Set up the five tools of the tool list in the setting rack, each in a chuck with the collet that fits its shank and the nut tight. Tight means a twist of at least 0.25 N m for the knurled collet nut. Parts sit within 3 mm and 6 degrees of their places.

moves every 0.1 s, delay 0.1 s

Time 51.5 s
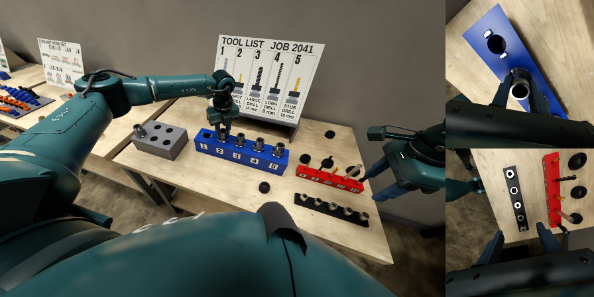C548 R597586295501600500536499593060e633532227 L501604361500600500592500539031e434542328 E517548

L499502501
L499503501
hold
hold
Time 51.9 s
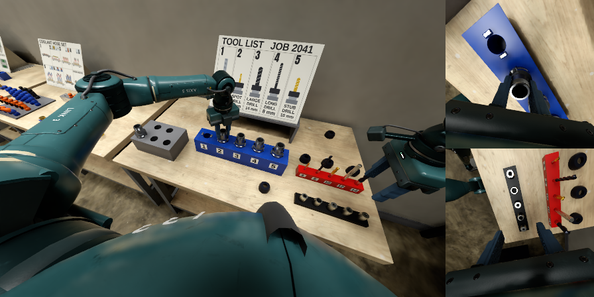C548 R597587295501600500536499593060e633532228 L501605361500600500592500539031e435543328 E517548

L499503500
hold
hold
L500499500
hold
hold
hold
L500498500
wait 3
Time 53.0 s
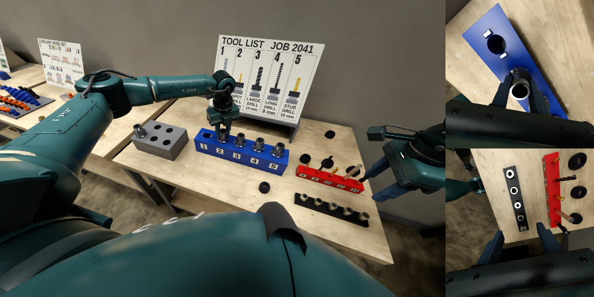C548 R597586295501600500536499593060e633532227 L501605361500600500592500539031e435543328 E517548

L500500500500500500517
hold
hold
hold
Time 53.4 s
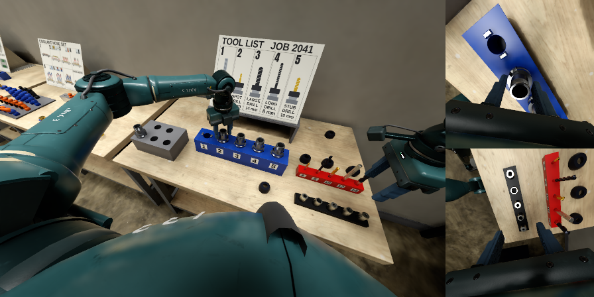C548 R597586295501600500536499593060e633532227 L501605361500600500592500539048e435543328 E517548

hold
hold
L500498500
L500494500
L500486500
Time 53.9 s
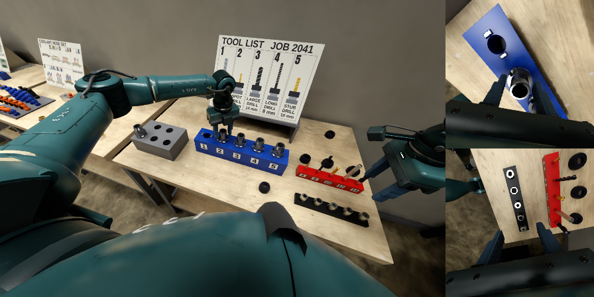C548 R597586295501600500536499593060e633532227 L501604361500600500592500539048e435542328 E517548

L499478500
L496469501
L490467502
L477476503
